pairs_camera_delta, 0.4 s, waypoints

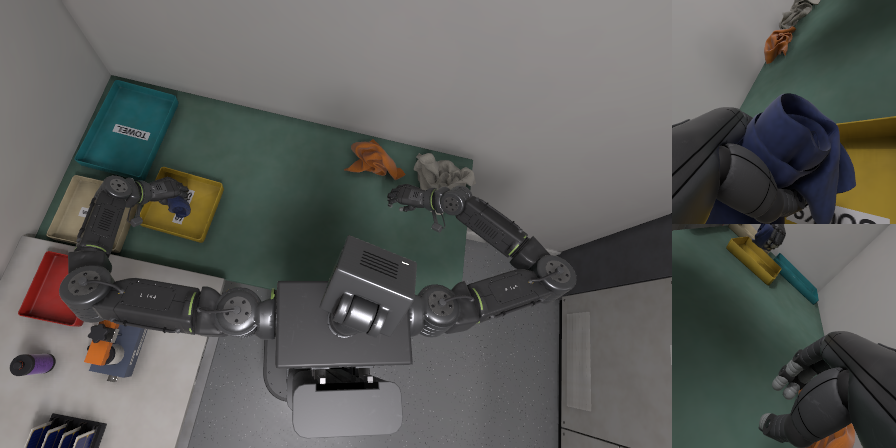R 187 -54 1179, -27 23 94, -89 -43 -15, 22, tips 13 22 105, 18 57 105, 4 57 105, -10 57 102, -23 59 92. L -472 -71 1151, 2 24 97, -88 46 -10, 19, tips 13 -22 105, 18 -54 105, 3 -54 105, -11 -49 103, -23 -50 92. Base. Camera 1213, 11 -30 -95

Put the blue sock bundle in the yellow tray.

R: position x=+1 y=+0 z=+0 rotation rx=-0.2 ry=+0.0 rz=-0.5 grip=+1 thumb thumb_x=+0 thumb_y=+0 thumb_z=+0 index index_x=+0 index_y=+0 index_z=+0 middle middle_x=+0 middle_y=+0 middle_z=+0 ring ring_x=+0 ring_y=+0 ring_z=+0 little little_x=+0 little_y=+0 little_z=+0 | L: position x=-9 y=+10 z=+31 rotation rx=-0.7 ry=-0.7 rz=+1.2 grip=-3 thumb thumb_x=+0 thumb_y=-1 thumb_z=+0 index index_x=+0 index_y=+1 index_z=+0 middle middle_x=+0 middle_y=+0 middle_z=+0 ring ring_x=+0 ring_y=+0 ring_z=+0 little little_x=+0 little_y=+0 little_z=+0 | base forward=+1 left=+0 turn_left=+0.0
